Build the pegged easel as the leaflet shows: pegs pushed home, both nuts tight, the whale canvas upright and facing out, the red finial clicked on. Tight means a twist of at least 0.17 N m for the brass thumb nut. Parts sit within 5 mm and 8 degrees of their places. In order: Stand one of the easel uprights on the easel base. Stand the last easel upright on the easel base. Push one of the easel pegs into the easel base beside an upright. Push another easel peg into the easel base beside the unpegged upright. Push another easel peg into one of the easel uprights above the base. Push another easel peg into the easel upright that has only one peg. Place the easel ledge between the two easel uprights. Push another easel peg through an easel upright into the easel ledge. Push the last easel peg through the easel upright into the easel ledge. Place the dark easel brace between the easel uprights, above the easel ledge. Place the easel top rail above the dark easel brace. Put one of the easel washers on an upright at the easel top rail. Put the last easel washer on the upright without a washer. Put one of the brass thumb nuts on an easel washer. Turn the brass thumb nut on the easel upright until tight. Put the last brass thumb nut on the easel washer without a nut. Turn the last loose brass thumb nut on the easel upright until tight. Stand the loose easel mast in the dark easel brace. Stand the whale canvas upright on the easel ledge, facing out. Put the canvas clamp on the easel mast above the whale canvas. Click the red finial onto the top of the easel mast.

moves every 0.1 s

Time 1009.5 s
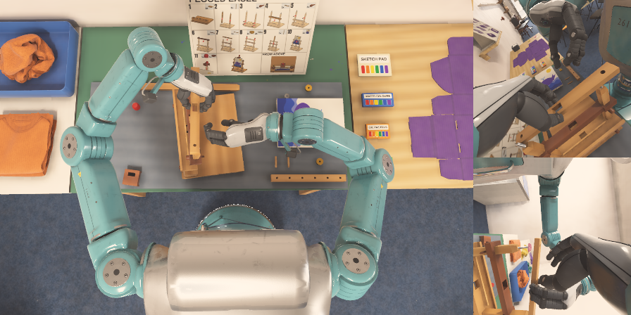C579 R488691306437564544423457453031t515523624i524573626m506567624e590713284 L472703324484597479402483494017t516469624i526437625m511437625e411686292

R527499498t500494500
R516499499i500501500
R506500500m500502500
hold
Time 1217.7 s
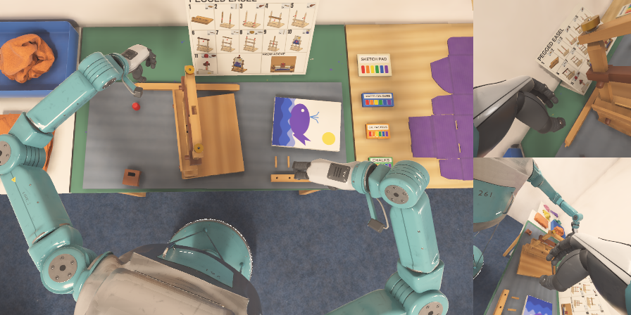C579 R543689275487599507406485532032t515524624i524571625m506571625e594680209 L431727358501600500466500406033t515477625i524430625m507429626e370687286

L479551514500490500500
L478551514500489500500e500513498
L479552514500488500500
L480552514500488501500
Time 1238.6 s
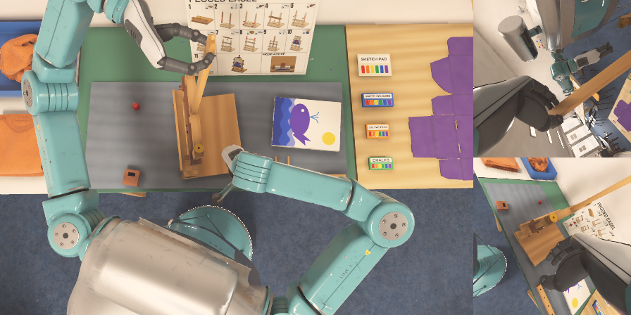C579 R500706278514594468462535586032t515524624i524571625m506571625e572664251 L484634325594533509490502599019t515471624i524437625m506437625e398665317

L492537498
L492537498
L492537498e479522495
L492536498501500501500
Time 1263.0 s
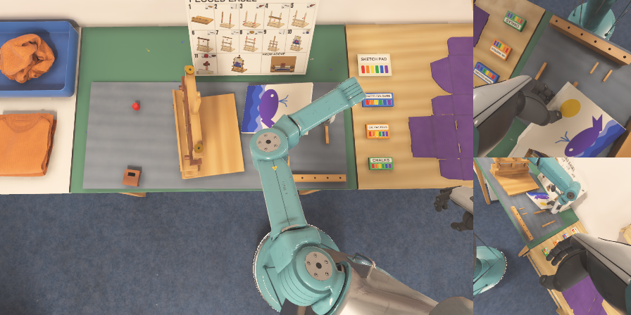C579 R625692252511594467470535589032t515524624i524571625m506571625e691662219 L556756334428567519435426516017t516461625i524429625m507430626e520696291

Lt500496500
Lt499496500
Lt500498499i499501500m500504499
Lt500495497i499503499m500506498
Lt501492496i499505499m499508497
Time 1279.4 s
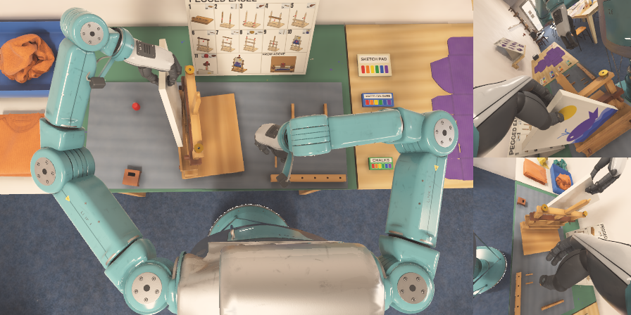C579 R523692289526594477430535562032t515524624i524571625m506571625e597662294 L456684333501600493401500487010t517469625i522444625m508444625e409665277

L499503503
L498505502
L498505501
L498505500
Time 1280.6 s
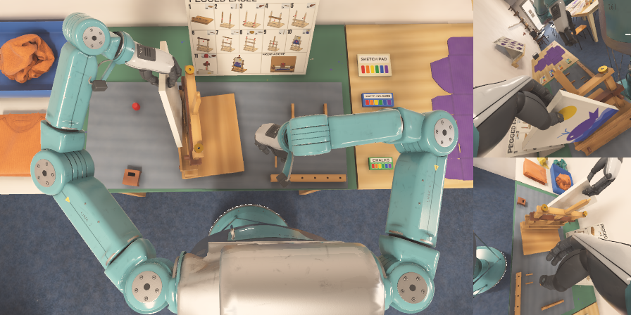C579 R523692290526594477430535562032t515524624i524571625m506571625e597662294 L455687333501600495401500486010t516469625i522444625m508444625e408667276

L504502486506499502500t500467486m497514493
L504502485506499501500
L504503486506499501500
L503504486506500501500
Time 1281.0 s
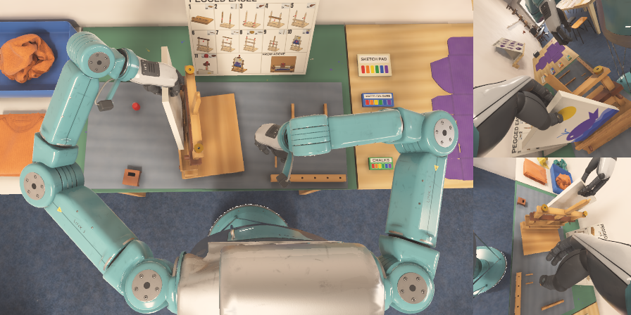C579 R523692289526594477430535562032t515524624i524571625m506571625e597662294 L457689327499600504401499485010t515469625i522444625m505443625e402669270

L503503486505500501500
L504504486505500502500
L504504486506500502500
L503504486506501501500
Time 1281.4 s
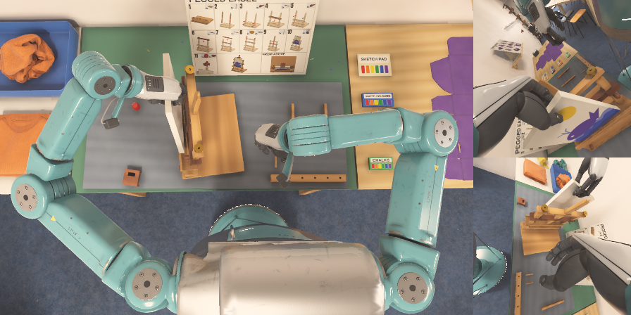C579 R523692289526594477430535562032t515524624i524571625m506571625e597662294 L458691322496599513401498485010t515469625i522444625m505443626e398670264

L503504486505501501500
L503505487505500501500
L504506487506500501500
L503506487506500502500
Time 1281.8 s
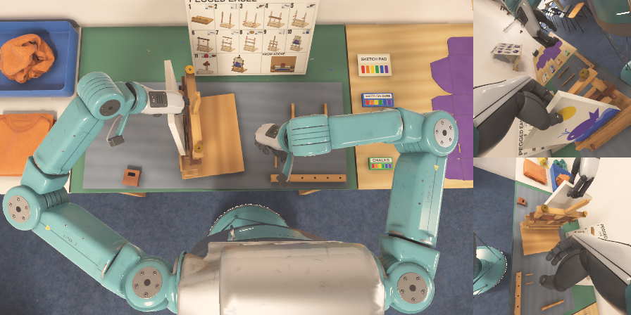C579 R523692289526594477430535562032t515524624i524571625m506571625e597662294 L459693317495598521401498485010t515469625i522444625m505443626e394671258

L504506487506501502500
L504506487506501502500
L505506488505500503500
L506506489505500503500
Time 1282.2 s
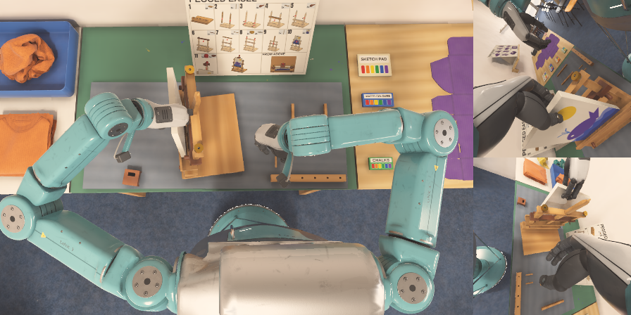C579 R523692289526594477430535562032t515524624i524571625m506571625e597662294 L461695312491595529401495485010t515469625i522444625m505443626e391671254

L504504493
hold
L500500500
hold
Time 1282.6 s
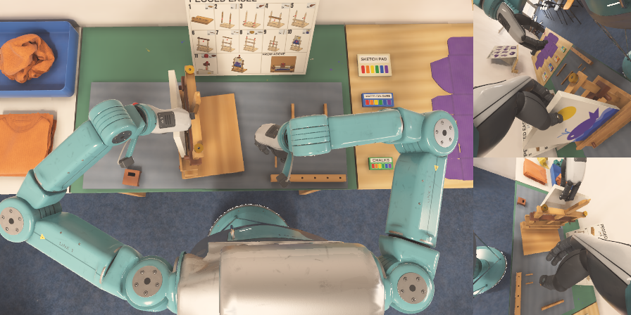C579 R523692289526594477430535562032t515524624i524571625m506571625e597662294 L462696311490595530401495485010t515469625i522444625m505443626e391672252

hold
hold
Lt501468486m500515492
L501500500500500501500
L506501499501500504500
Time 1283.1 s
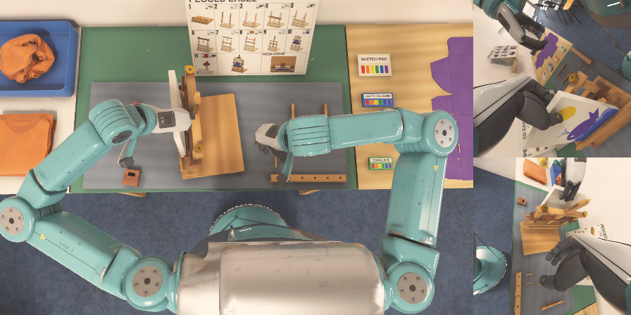C579 R523692289526594477430535562032t515524624i524571625m506571625e597662294 L462696311490595530401494485010t515469625i522444625m506443626e391672253

L512502499501500506500
L515502500500500507500e510497519
L514502501499500507500
L513502501500500507500
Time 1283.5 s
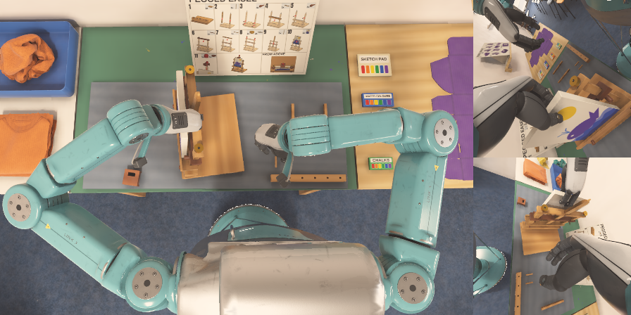C579 R523692289526594477430535562032t515524624i524571625m506571625e597661294 L467697311481593530402485485010t515469625i522444625m506443626e395671260

L512503501500500506500
hold
L503500500
L500500500
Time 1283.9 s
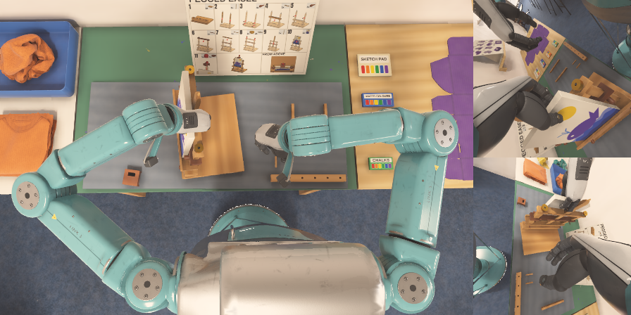C579 R523692289526594477430535562032t515524624i524571625m506571625e597662294 L470698311476592530403480485010t515469625i522444625m506443626e398671264

hold
hold
L499499501
L499499502501500500500
L500500502
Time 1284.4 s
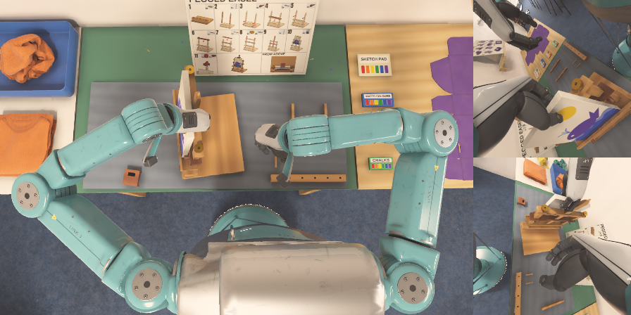C579 R523692289526594477430535562032t515524624i524571625m506571625e597662294 L470698311476592531403480485010t515469625i522444625m506443626e398671264

L501501501
hold
Lt500468486
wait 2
Lt499483495i499508497m500508497
Lt501500500i500501500m500501500
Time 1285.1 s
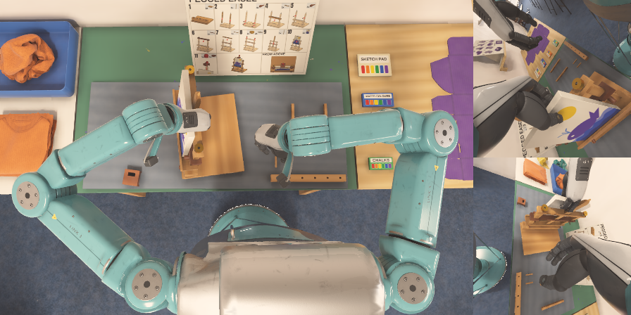C579 R523692289526594477430535562032t515524624i524571625m506571625e597662294 L470698311476592531403480485011t514469625i522444625m506443626e398671264

Lt500501500i500499500m500499500
Lt500501500i500498500m500498500
Lt500501499i500498499m500498499
Lt500502500i500497500m500497500
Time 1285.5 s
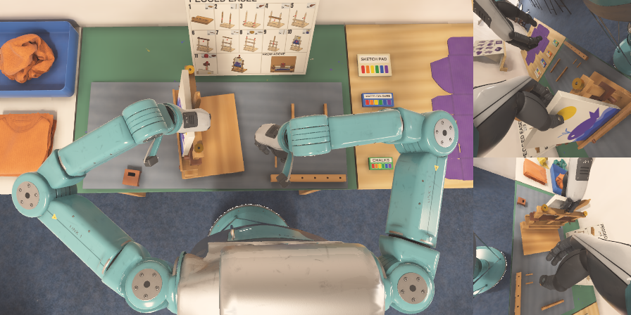C579 R523692289526594477430535562032t515524624i524571625m506571625e597662294 L470698311476592531403480485016t515472625i522442625m506441626e398671264

Lt500506499i500491500m500491499
Lt500510500i501486501m500486500
Lt500509500i501486500m500486500
hold
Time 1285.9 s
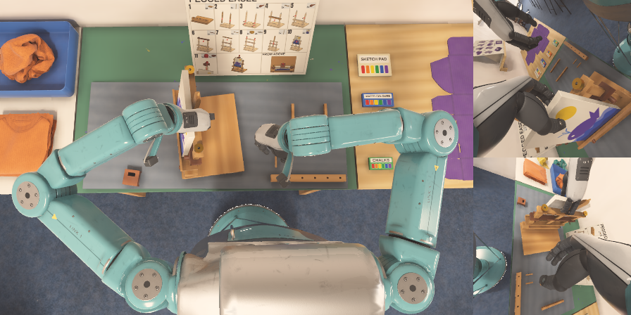C579 R523692289526594477430535562032t515524624i524571625m506571625e597662294 L470698311476592531403480485039t515481625i523427626m506427625e398671264

hold
hold
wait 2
L502495498
L505484495
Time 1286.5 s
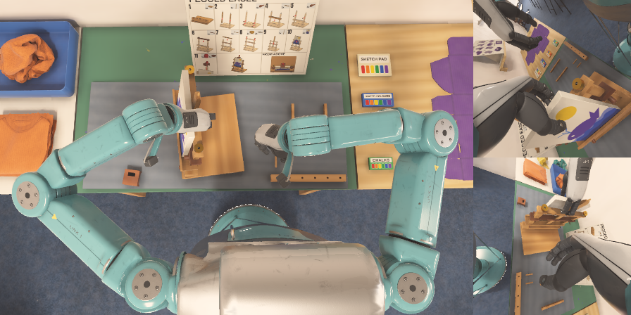C579 R523692289526594477430535562032t515524624i524571625m506571625e597662294 L470697311476592531403480485043t515482625i523425625m506424626e398671265

L506475492499499500500
L506470490498498501500
L497468492496496502500
L482465498494492503500
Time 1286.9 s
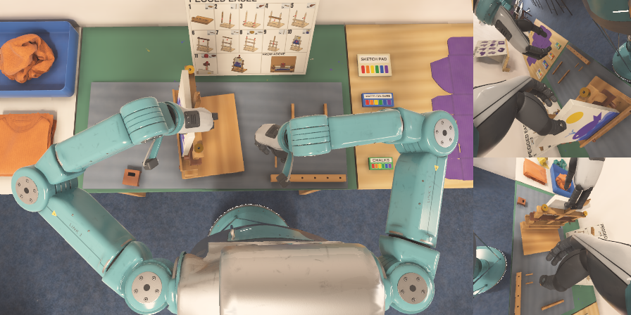C579 R523692289526594477430535562032t515524624i524571625m506571625e597662294 L472687308475592529404479484043t515482625i523425625m506424626e401665268

L467477502492489503500t500504500i500495500m500495500
L456499504492488502500t500510500i500489500m500490500
L453521503494487501500
L455533499495487500500
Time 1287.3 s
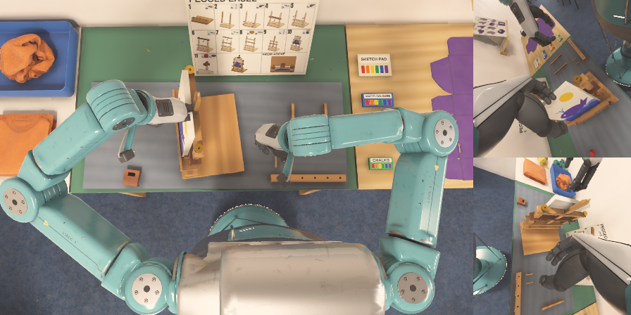C579 R523692289526594477430535562032t515524624i524571625m506571625e597662294 L455684308468594513409474469058t515490625i523416625m506416626e396664261

L460539494496486499500
L463542491496485499500
L465543489497485499500
L467544488498484497500
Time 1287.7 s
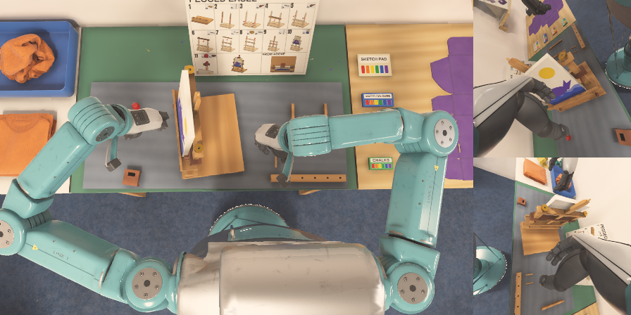C579 R523692289526594477430535562032t515524624i524571625m506571625e597662294 L439701305468595501416473453063t515492625i523414625m506415626e387668244

L469545487500483496500
L470546486501483496500
L472546485501482496500
L474545484501482495500
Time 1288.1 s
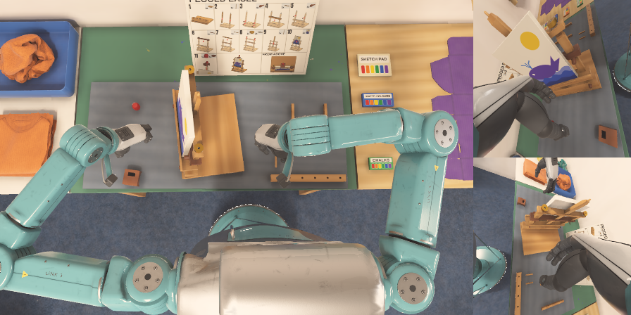C579 R523692289526594477430535562032t515524624i524571625m506571625e597662294 L426720299475597494429477433063t515492625i523414625m506414626e383666226

L476544484502482495500
L478543485503482495500
L480541486504482494500e500494479
L481540486505482494500
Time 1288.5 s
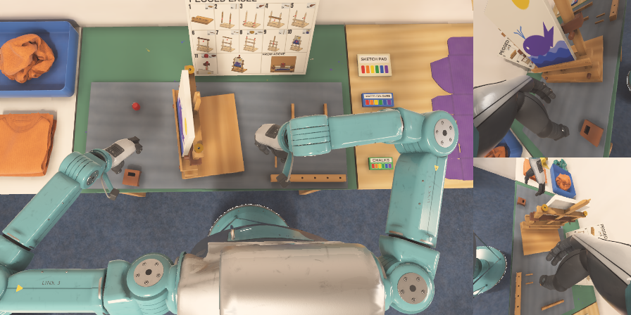C579 R523692289526594477430535562032t515524624i524571625m506571625e597662294 L417738292485598492448485416063t515492625i523414625m506414626e383662216

L482539487505482495500
L484539487505482495500
L487538489505483494500
L488539490505483494500
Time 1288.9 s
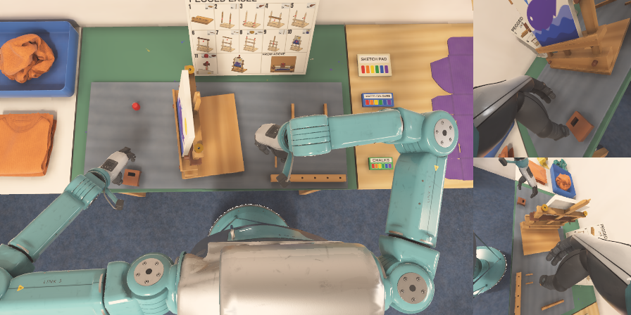C579 R523692289526594477430535562032t515524624i524571625m506571625e597662294 L411755287494600496471495405063t515492625i523414625m506414626e383662213

L491538491504486495500
L494535493503490497500
L497526496502494498500
L499512499
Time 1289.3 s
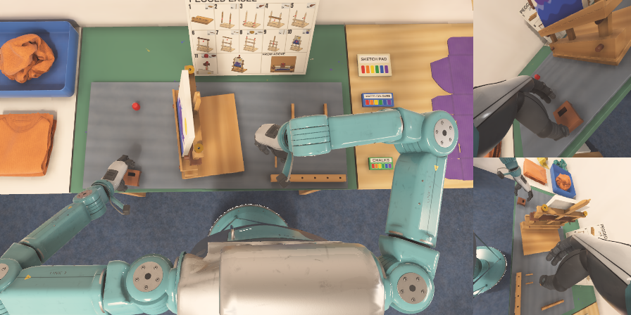C579 R523692289526594477430535562032t515524624i524571625m506571625e597662294 L408769284500600500485500401063t515492625i523414625m506414626e383668216

hold
L500500500
hold
hold
L499509501500499501500
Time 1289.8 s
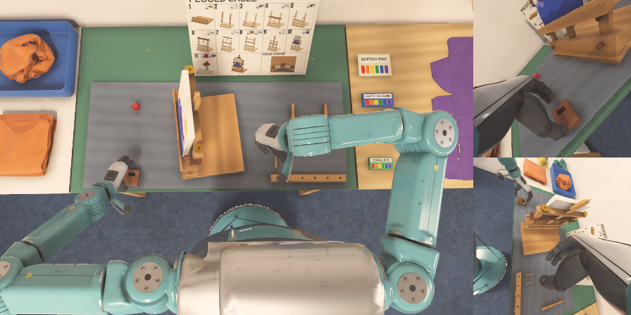C579 R523692289526594477430535562032t515524624i524571625m506571625e597662294 L408770284500600500486500401063t515492625i523414625m506414626e383668217

L498519502
L498522502
L500520501
L501512500
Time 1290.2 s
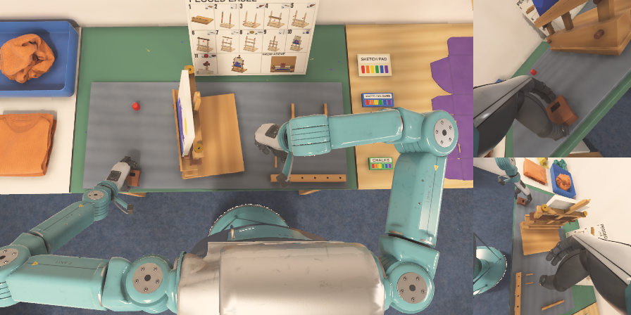C579 R523692289526594477430535562032t515524624i524571625m506571625e597662294 L408778285500600500487500401063t515492625i523414625m506414626e383672223

hold
L500501499
Lt501497500i500503500m500503500
Lt501495500i500505500m500505500
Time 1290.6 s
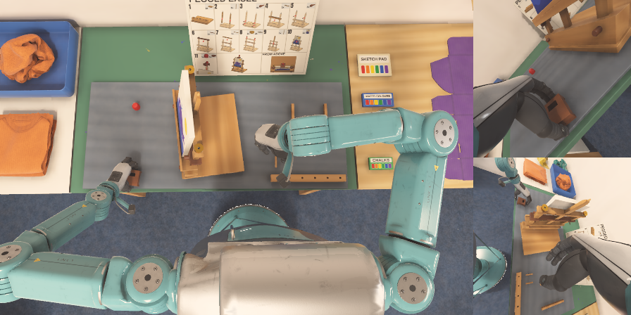C579 R523692289526594477430535562032t515524624i524571625m506571625e597662294 L408779285500600500487500401062t515492625i523415625m506415626e383672224

Lm500505500
Lt500495500i500505500m500505500
Lt500496500i500505500m500505500
Li501505500m500505500
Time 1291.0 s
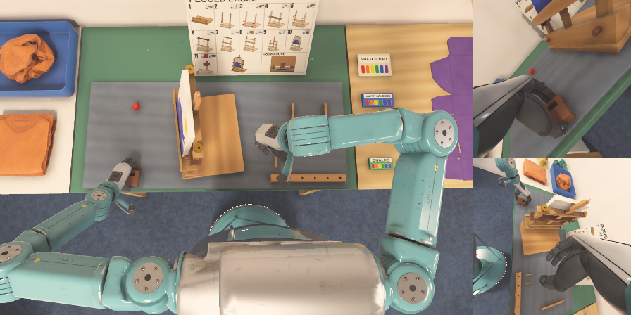C579 R523692289526594477430535562032t515524624i524571625m506571625e597662294 L408779285500600500487500401052t515487625i523421625m506421626e383672224

Lt500498500i500501500m500502500
Lt500490499i500503500m500504499
Lt501482497i499506499m500507497
Lt501480497i499508499m500508497
Lt501480497i499510499m500511498
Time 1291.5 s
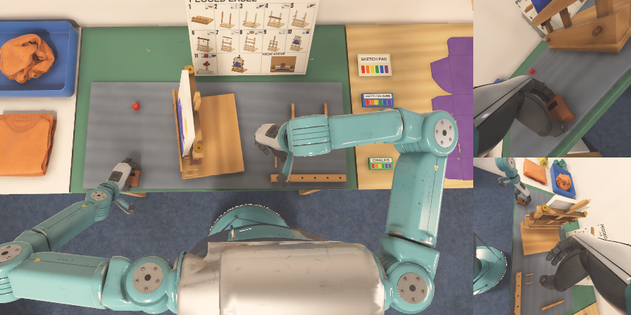C579 R523692289526594477430535562032t515524624i524571625m506571625e597662294 L408779285500600500487500401049t515485624i524421625m506421625e383672224

Lm500511498
L502494503
L507483508501502501500
L515473517501504503500
